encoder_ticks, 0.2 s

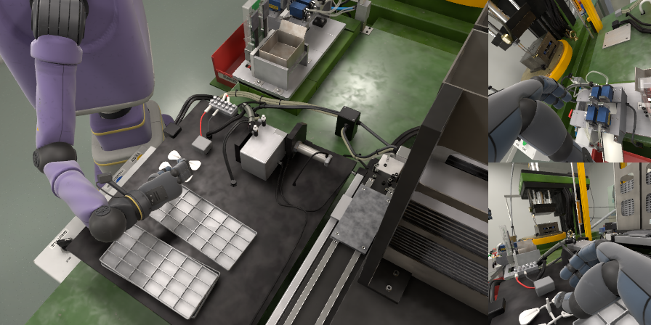R joints -22 31 70 90 112 -96 -20, 220 -549 60, 27 79 -55, 95 -11 30, 19, tips 17 23 106, 26 58 107, 7 58 107. L joints 82 1 -51 92 36 -115 60, 509 -6 241, 0 0 -100, -100 0 0, 83, tips 17 11 104, 26 -92 107, 7 -92 107. Torso joints 430. Camera 325 -1131 875, 5 56 -82, 98 -20 -7
1792,2404,2841,3076,3327,950,1817,19,17,23,106,26,58,107,7,58,107,2983,2059,1463,3089,2460,735,2730,83,17,11,104,26,-92,107,7,-92,107,430

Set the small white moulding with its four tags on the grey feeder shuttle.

1790,2362,2826,3131,3314,970,1828,19,17,23,106,26,58,107,7,58,107,2983,2059,1463,3089,2460,735,2730,83,17,11,104,26,-92,107,7,-92,107,430
